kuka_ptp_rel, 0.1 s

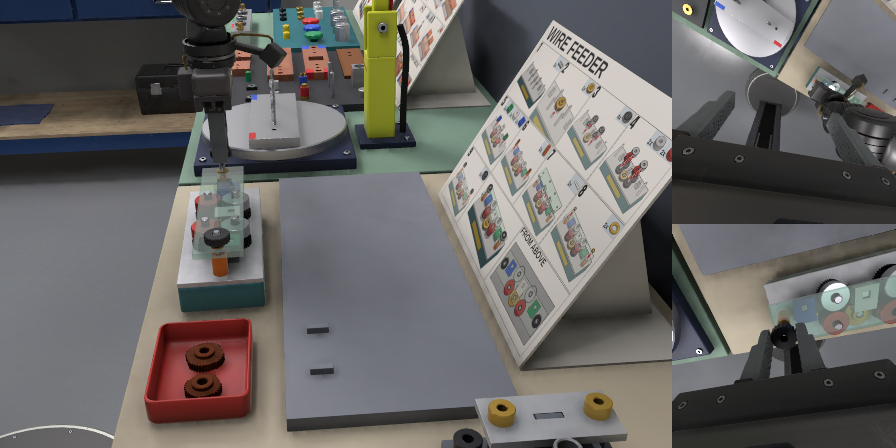R joints 90 22 -112 121 -71 -11 24, 405 -157 116, 0 0 -100, -28 -96 0, 28. L joints 142 -4 -119 95 -51 49 -167, 457 -10 447, 0 0 -100, 0 -100 0, 110. Torso joints 854. Camera 196 -1110 504, 33 82 -47, 93 -38 -2

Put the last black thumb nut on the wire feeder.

R: PTP_REL {A1 -0.16, A2 0.06, A3 -0.07, A4 -0.18, A5 0.07, A6 -0.13, A7 -0.24}
R: GRIP(24.7)
